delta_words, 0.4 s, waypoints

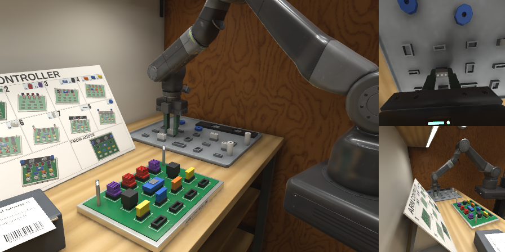R -54 348 974, 0 100 0, 85 0 -52, 29. Base. Camera 375, 1 32 95, 100 -4 0

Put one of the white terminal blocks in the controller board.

R up 40 near 3 close 29 B500500500
